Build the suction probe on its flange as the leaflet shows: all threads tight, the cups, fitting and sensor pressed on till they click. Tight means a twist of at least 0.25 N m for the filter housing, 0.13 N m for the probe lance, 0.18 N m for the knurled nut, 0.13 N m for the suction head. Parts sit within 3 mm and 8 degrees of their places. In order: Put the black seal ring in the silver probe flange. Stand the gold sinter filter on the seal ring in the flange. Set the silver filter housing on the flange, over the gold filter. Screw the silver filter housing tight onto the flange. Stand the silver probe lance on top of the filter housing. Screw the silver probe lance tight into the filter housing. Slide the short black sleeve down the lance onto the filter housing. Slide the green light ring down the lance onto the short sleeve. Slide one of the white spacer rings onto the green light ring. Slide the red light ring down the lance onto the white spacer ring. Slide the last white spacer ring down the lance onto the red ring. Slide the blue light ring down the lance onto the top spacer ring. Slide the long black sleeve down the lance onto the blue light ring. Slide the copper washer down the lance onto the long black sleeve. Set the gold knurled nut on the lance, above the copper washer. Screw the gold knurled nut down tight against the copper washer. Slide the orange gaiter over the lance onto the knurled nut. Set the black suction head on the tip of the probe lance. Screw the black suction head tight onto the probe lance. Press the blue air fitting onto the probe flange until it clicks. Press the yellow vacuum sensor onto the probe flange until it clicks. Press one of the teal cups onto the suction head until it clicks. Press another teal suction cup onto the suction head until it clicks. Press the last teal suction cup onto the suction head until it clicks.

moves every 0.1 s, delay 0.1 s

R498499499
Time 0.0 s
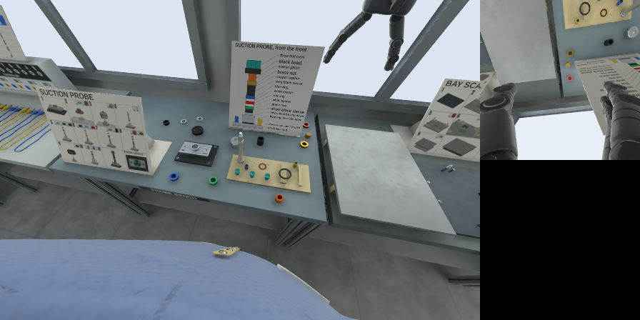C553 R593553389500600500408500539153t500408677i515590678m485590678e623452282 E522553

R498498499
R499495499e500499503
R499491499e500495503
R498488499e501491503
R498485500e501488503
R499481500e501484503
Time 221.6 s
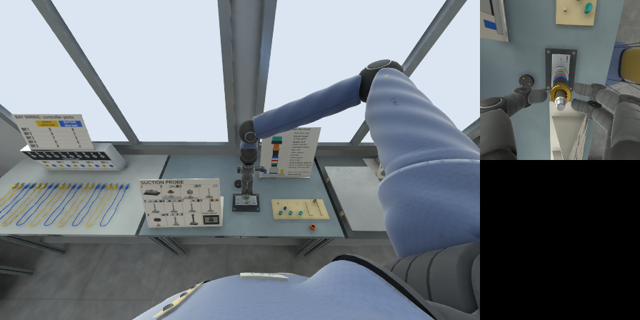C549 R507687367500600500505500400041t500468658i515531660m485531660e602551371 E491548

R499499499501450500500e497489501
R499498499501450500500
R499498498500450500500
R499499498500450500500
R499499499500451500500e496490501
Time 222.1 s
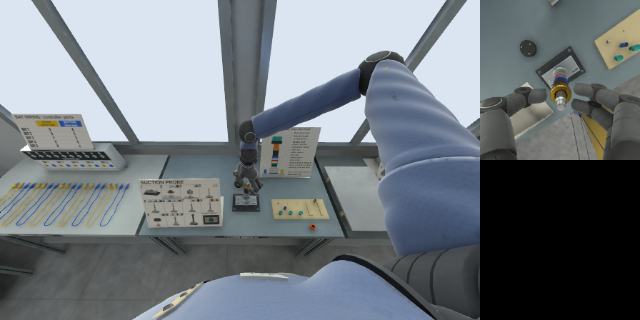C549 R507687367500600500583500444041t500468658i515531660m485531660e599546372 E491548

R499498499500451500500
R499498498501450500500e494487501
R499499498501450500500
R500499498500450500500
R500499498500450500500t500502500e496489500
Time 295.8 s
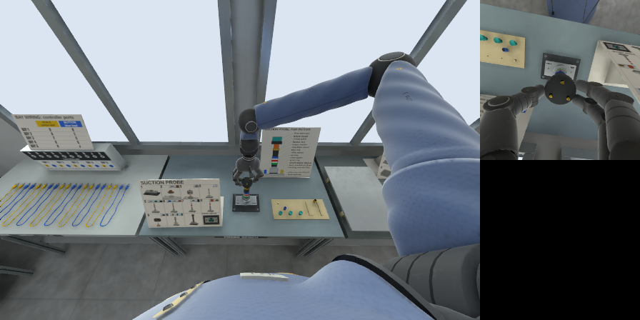C549 R507674367500600500400500493052t500461677i515536678m485535678e606546370 E491548

R500483498500502500500t500496500m500506500
R503474498501504500500
R510471498501508500500t500498500
R526480495502517501500e535490483
R542493492503525501500e549500476
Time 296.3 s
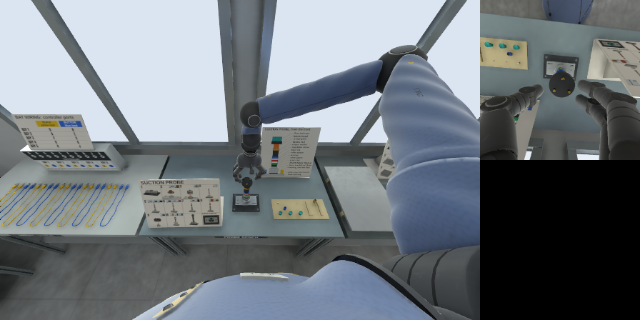C549 R510665366499600501400499501062t500457677i515541678m485541678e610541368 E491548

R551508489503530501500e554511472
R551518489503531501500t500504500i500496500m500496500e549515472
R547528488503532500500t500512500i500488500m500488500
R543532489504531499500t500512500m500488500
R538537489504531498500t500512500i500488500m500488500
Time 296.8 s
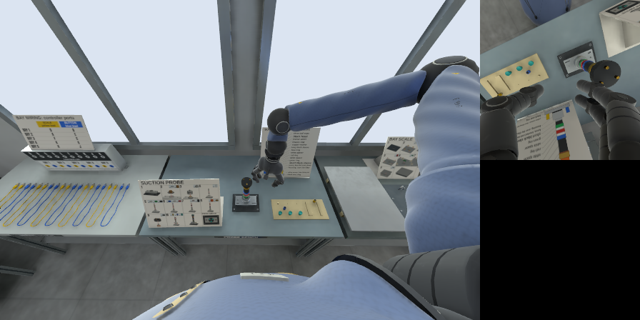C549 R533671362499600507414496551055t500461677i515538678m485538678e633546355 E491548

R536540489504531498500t500508500e523527483
R533543489504531498500t500504499i500497499m500497499e516525487
R532544488503531498500t500503500i500497500m500497500
R529544489503530497500t500504500i500495500m500495500
R526543489503529497500i500496500m500496500
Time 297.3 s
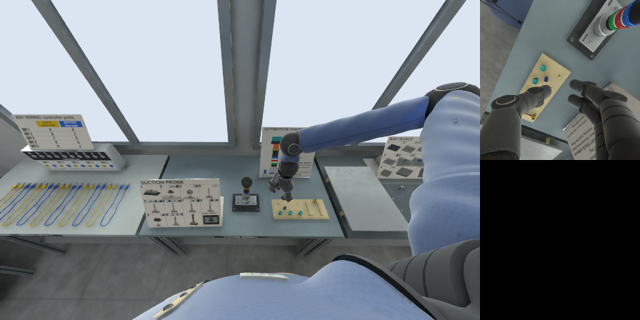C549 R553693357508599511455494589031t500473676i515526678m485526678e642559348 E491548

R521538491503526497500t500501500i500500501m500499500e503523496
R517532492502521498500t500505498i500497499m500496499e501518496
R512525494501514498500t500501500i500498500m500498500e502514497
R507518496501507499500t500503499i500497499m500497499e503511496
R503509497t500506499i500495499m500496499
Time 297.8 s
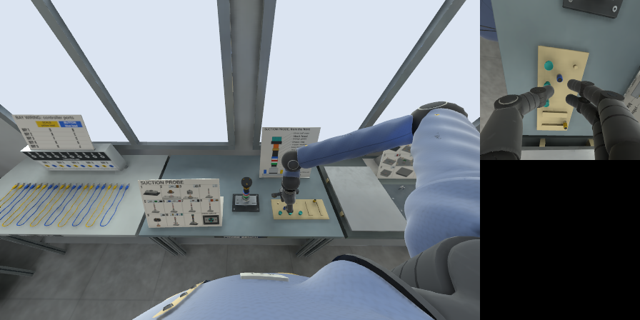C549 R565712353517598509496492600021t500478675i515522678m485521678e642571346 E491548

Rt500498501i500501501m500501501
Rt500498501i500501501m500501501
hold
hold
R498508500500504500500
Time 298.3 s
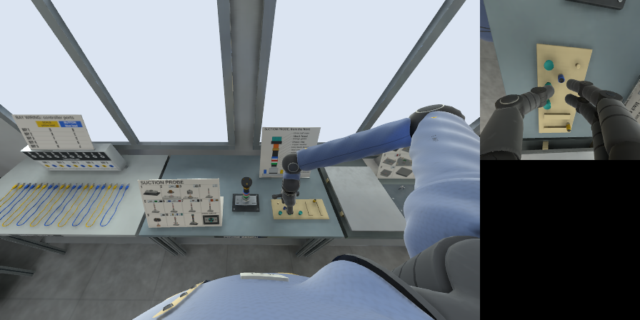C549 R566715352517598509497491600021t500478676i515521678m485521678e642573346 E491548

R498517500500508500500
R498523500500507500500e498522496
R498523499t500504500i500495500m500496500e503526491
R499518498m500495500e504521491
R499512499t500504500i500494500m500495500
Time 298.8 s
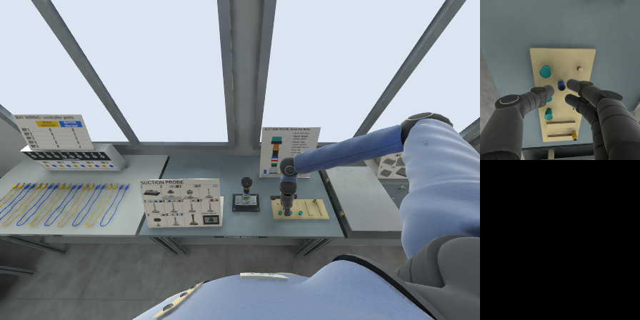C549 R565725353518598507506492600018t500479676i515519678m485519678e641582345 E491548

R499505499t500504500i500494500m500495500
Rt500504500i500495500m500495500
Rt500504500i500494500m500495500
Rt500504500i500494500m500495500
Rt500501500i500497500m500499500
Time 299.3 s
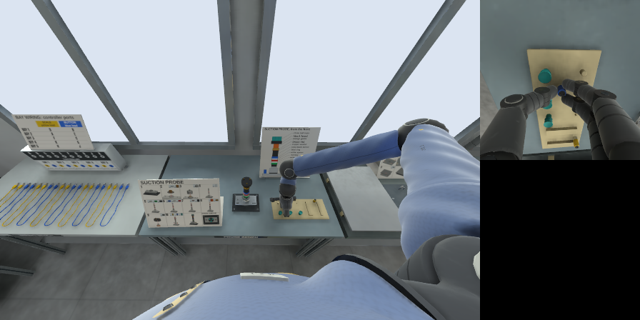C549 R565727353518598507505491599006t500484677i515512679m485513678e641583344 E491548

Rt500503498i500498498m500497498
Rt500507497i500496497m500495497
Rt500509496i500494497m500493497
R499497499m500494498
R499491499
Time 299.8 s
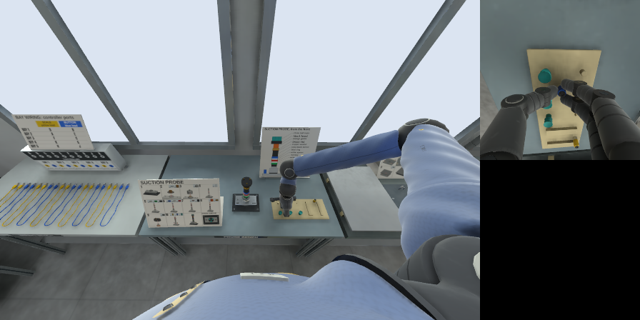C549 R565727353518598508505491599003t500486676i515511678m485511678e641583344 E491548

R498484499
R490479499500498500500
R480477499500495500500
R466480495500492499500e476495521
R456484490500489499500e466500526
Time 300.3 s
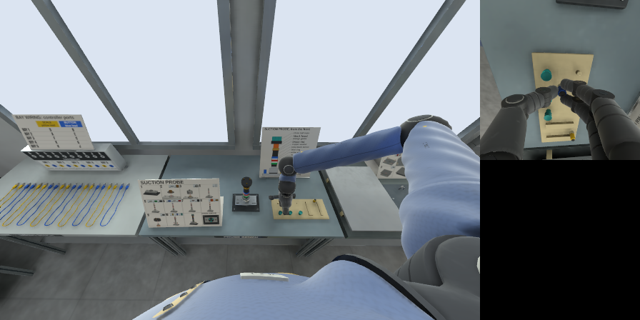C549 R561720353517598508502491600002t500486676i515510678m485511678e640580346 E491548

R450489485500488499500e459505528
R449492482500487500500
R449495481500487500500e457522518
R449497481500487500500e463538508
R447500483500487500500e459538508
